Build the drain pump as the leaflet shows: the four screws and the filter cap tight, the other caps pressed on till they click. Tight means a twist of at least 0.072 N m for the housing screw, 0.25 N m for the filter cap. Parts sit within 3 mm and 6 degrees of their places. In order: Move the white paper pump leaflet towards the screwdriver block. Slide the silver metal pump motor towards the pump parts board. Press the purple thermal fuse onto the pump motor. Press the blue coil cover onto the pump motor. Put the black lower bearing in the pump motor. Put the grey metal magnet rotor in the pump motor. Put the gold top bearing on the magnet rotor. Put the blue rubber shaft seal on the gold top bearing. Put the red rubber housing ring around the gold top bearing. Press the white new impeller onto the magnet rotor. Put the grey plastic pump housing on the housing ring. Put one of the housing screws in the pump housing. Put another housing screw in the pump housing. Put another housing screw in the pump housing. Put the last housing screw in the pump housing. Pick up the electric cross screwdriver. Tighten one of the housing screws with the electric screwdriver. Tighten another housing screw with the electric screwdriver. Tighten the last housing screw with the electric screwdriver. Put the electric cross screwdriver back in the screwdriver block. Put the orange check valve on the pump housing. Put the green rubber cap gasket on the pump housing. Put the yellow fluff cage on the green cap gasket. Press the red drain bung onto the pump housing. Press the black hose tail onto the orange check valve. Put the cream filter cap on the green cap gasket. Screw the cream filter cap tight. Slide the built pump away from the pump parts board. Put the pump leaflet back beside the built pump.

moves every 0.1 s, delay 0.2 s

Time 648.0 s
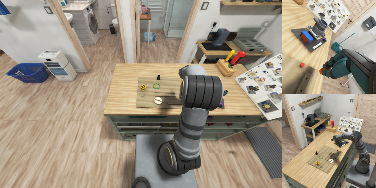C553 R587638348497600501596503472005t512529605i520544606m506548605e537553289 E500553

R557481510501477500500i500500499
R557480511501478500500i499500499
R557481512501478500500i499500499
R557482512501478501500
R556483512501478501500
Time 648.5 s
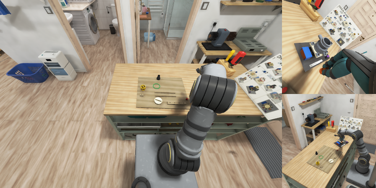C553 R611630352496600501600504507005t512529605i520544606m506548605e545553289 E500553

R552485511501478500500
R546488509501477500500
R538492508501477501500
R532495508502478501500
R531500507502482501500
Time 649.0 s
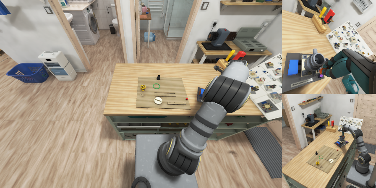C553 R635623357495600499592505540004t513529605i519544606m506549605e559558291 E500553

R533505507502487500500
R532514507501492500500
R528523507
R519527505
R510526503
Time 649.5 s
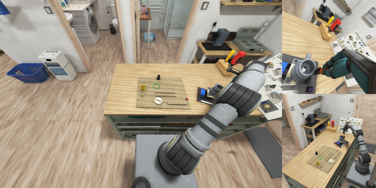C553 R650624360494600499579505562004t513529605i519544606m506549605e573567292 E500553

R503517502t501506498i501501499
hold
R500502500
hold
hold
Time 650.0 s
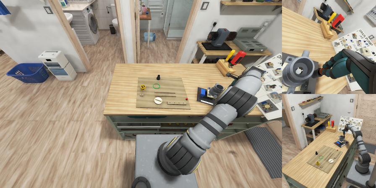C553 R655633362494600499578505562004t513529605i520543606m506549605e578573295 E500553

hold
hold
hold
R499499500
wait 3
R499501500
R498501500
R498502500
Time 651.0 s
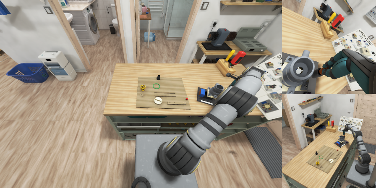C553 R654633361494600499578505562004t513530605i520543606m506549605e578573294 E500553

R499502500t500506498
R500503500
R500503500
hold
R500501500
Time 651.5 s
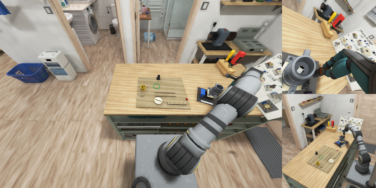C553 R654634361494600499578505562004t513530605i520543606m506549605e577573294 E500553

Rt500505499i499499499m500498500
hold
Rm500497499
R499500500t500504499i501502500m499496498
R499503500
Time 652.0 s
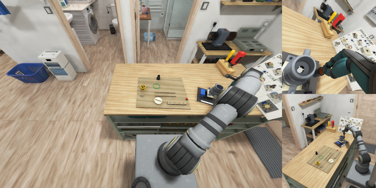C553 R654635361494600499578505562000t513533604i519540605m506549606e578573294 E500553

R499506500i501503501
R499509500i500501500
R499508500
R499505500
hold
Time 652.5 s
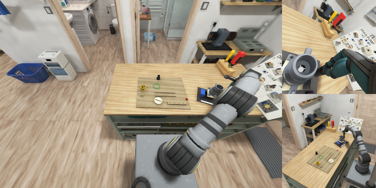C553 R654637361494600499578505562001t513531604i519540605m505550606e578573295 E500553

R500501500
hold
hold
Rt500503499i500501500m500497499
Rt500501500i500501500m500499500
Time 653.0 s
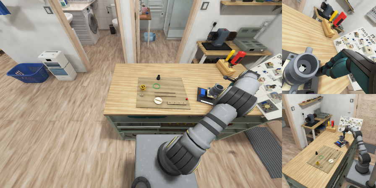C553 R654638361494600499578505562001t513531605i519539604m505550606e578573295 E500553

Rt500499500m500501500
Rt500499500i500503501m500502500
Rt500498500i500504501m500503500
Rt500497500i501507502m500503500
Rt500493499i501514501m500507499
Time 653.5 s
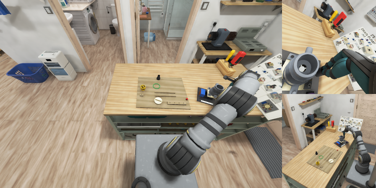C553 R654638361494600499578505562004t512529605i518539605m505552606e578573295 E500553

Rt500495500i501519500m500504500
Ri501518497m500501500
Ri501508499m501498500
R499497501i501500501
R499491500
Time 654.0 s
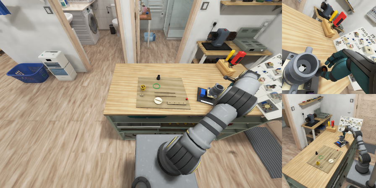C553 R654638361494600499578505562022t512523605i520558604m505557606e578573295 E500553

R500484500i500497501
R500479500
R500480500
hold
hold
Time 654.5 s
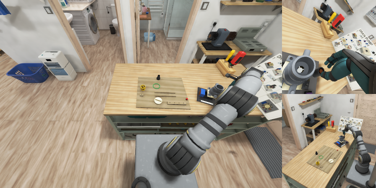C553 R654633361494600500578505562020t512523605i520556606m506555606e577572294 E500553

R500499501
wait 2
Ri500501500
Rt500493501i499510501m499493495
Rt500481501i497522501m498482480
Rt500473500i494528499m499482466
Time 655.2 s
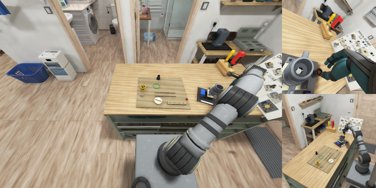C553 R654631361494600499578505562021t512523605i520556606m506555605e577572294 E500553

Rt501474497i495522497m500491470
Ri496512497m500498480
Rm501499492
Rm501500495
Rm501501497
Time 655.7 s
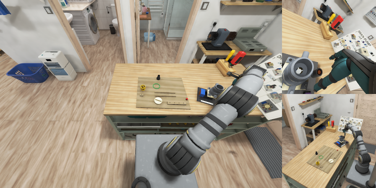C553 R654631361494600499578505562058t513491604i514587605m504536566e577572294 E500553

hold
hold
R491495503t499507501i499496501
R480492506t499512498i499491500
R464493512t500515491i500489495
R453499517t500513487i500487488
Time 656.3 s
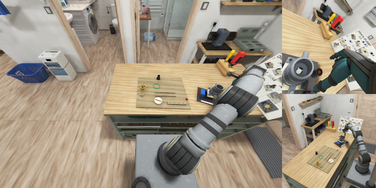C553 R653630361494600499578505562058t513491603i513587604m505537563e576571294 E500553

R444504521t500510490i500489488
R441507522500500499500t500511494i500491492
R440509521t501511498i501491497
R440511520t501511499i501491499
R440513520t501509500i501489500e472492504
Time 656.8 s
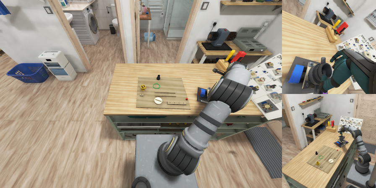C553 R633630368495600500578504562028t513512591i513567592m505537563e564563295 E500553

R439514521499500500500i501495500e473495506
R440512521499501499500i501496500
R441510521t500495499i501497499m500500499
R442510520t500500498i501491497m500500498
R442511519500500500500t500501500i499499500m499500500
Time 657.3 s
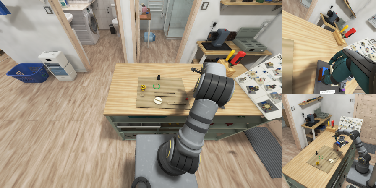C553 R606636377496600499578503562009t514525591i515556592m505537563e551559297 E500553

R441512520i499502501m500500501
R440513520t500502500i500499500m500499500
R440513521500500499500t501501500i500501500m500500501
R441513520
R442513520
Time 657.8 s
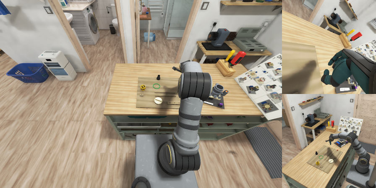C553 R583640385497600499579503562008t514525590i515553591m505537562e539561301 E500553

R444515519
R449516517500500499500
R455517515m500500499
R462520512
R469523509
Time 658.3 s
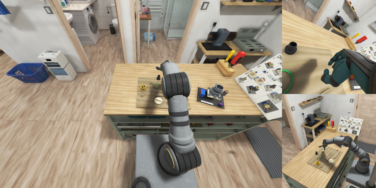C553 R554647395498600499579502562007t515525590i515553591m505537563e527567306 E500553

R478525507
R487524505
R494517502
hold
hold
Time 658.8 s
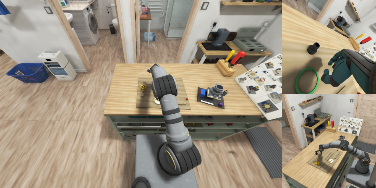C553 R541657399499600499579501562007t515525590i515553591m505537562e521575311 E500553

R501500500
hold
R501501500
R499507501
R498515501
R497519502
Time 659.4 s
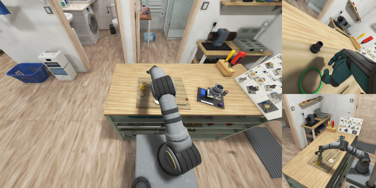C553 R540659399499600499579501562007t515525590i515553591m505537562e520576312 E500553

R498519502
R498516502
R499514501
R499509500
hold
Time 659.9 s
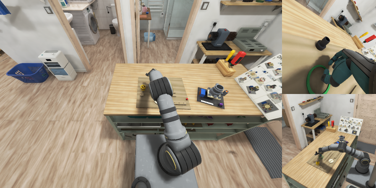C553 R539667400499600499579501562007t515525590i515553591m505537562e519580314 E500553

hold
Ri500501501
hold
hold
R501500500i499501501
R501500499
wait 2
R501500500
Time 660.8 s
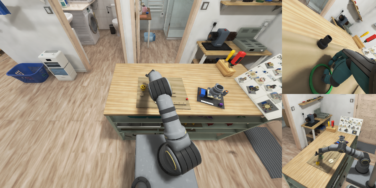C553 R539669400499600500579501562007t515525590i515554592m505537562e518582315 E500553

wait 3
Rt500502500i500498500
Rt500504500i501495500
hold
Ri501495500
Rt499502500i500495500
Ri500495500
Rt500503500i501495500
